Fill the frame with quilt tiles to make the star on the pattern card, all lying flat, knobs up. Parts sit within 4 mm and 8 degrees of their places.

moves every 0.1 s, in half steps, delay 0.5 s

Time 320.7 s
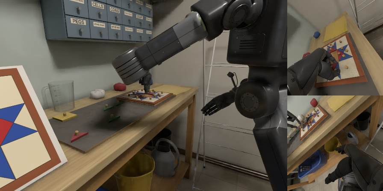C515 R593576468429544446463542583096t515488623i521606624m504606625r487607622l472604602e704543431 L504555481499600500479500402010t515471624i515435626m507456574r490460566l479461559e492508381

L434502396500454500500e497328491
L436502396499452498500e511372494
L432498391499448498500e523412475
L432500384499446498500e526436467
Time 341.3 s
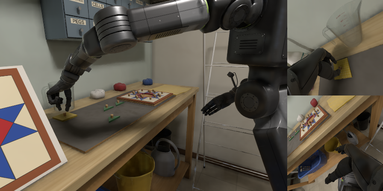C515 R593576467429545446463542583096t515488623i521606624m504606625r487607622l472604602e704543431 L414561432500600499596500471011t515472624i515435625m506457574r490460566l478461559e487487369

hold
hold
Lt500498500i500502500
Lt500495500i501505500
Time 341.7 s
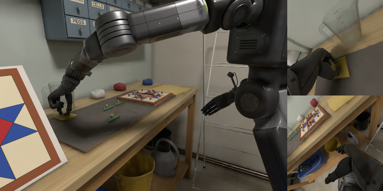C515 R593576467429545446463542583096t515488623i521606624m504606625r487607622l472604602e704543431 L415566432500600499596500471011t515472624i515435625m506457574r490460566l478461559e487489370

hold
Lt500496500i501505500
Lt500496500i500505500
Lt500496500i500505500
Lt500499500i500501500
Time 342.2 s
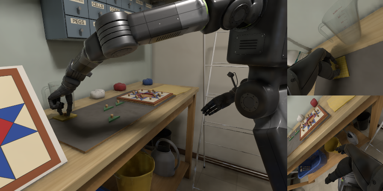C515 R593576467429545446463542583096t515488623i521606624m504606625r487607622l472604602e704543431 L415566432500600499596500471008t515470624i515437625m506457574r490460566l478461559e487489370

L501502502t500496498i500504498m500500498r500500499l500500499
Lm500500497r500500497l501500498
Lt500494499i501506499m500500497l501500497
Lt500494499i501505499m500500497r500500497
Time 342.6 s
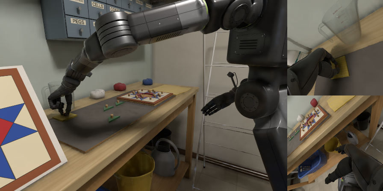C515 R593576467429545446463542583096t515488623i521606624m504606625r487607622l472604602e704543431 L415566432500600499596500471002t515466625i516441626m506456574r490460566l478461559e487489370

Lm500500497r500499498l500499498
Lr500499498
hold
L503492501
L503478501
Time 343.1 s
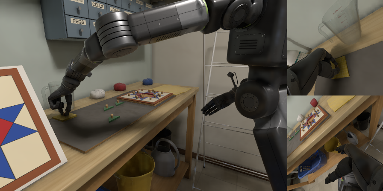C515 R593576467429545446463542583096t515488623i521606624m504606625r487607622l472604602e704543431 L415566432500600499596500471001t515465624i516443626m506456571r490460563l479461557e487489370

L503458503
L507442506
L524444519
L549464541
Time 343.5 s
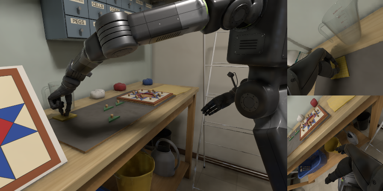C515 R593576467429545446463542583096t515488623i521606624m504606625r487607622l472604602e704543431 L415566432500600499596500471001t515465625i516442626m506456569r490459561l479460555e487489370

L576486562
L597498577
L606500587e497518527
L605500589
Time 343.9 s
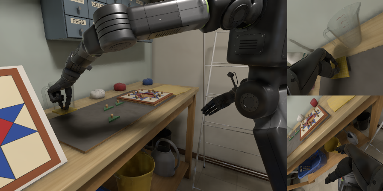C515 R593576467429545446463542583096t515488623i521606624m504606625r487607622l472604602e704543431 L416555434500600499596500471001t515465625i516442626m506456569r490459561l479460555e487484367

L607500593
L609502592499500498500
L607502593
L603502590
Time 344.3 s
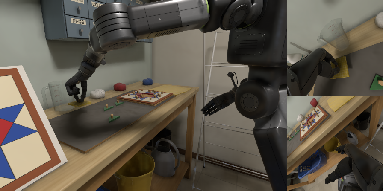C515 R593576467429545446463542583096t515488623i521606624m504606625r487607622l472604602e704543431 L434554448500600499596500471001t515465625i516442626m506456569r490459561l479460555e486485369

L601504589
L603502588e522542588
L605502589e526536593
L604502585
